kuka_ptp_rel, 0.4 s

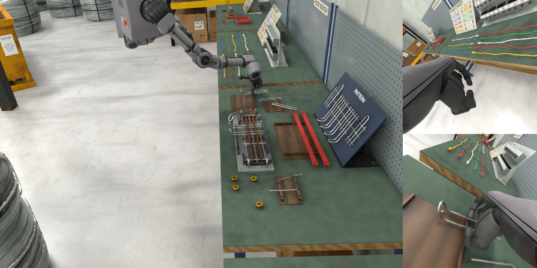R joints 33 1 47 35 -61 -67, 594 -190 15, 0 0 -100, 58 82 0, 11, tips 15 27 108, 22 62 109, 5 43 67, -12 41 59, -27 39 53. L joints -11 34 119 8 -77 46, 420 439 192, 0 0 -100, -86 -50 0, 2, tips 15 -34 108, 22 -59 109, 5 -43 74, -11 -40 66, -27 -38 60. Torso joints 637. Base. Camera -425 -1900 955, 30 80 -52, 92 -40 -7

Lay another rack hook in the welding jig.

R: PTP_REL {A1 -3.37, A2 -0.09, A3 14.61, A4 -2.77, A5 -9.36, A6 6.79}
R: GRIP(0.0)
R: SET_thumb({thumb_x -0.3, thumb_y 4.3, thumb_z -0.7})
R: SET_index({index_x -1.0, index_y -3.4, index_z -0.9})
L: GRIP(1.8)
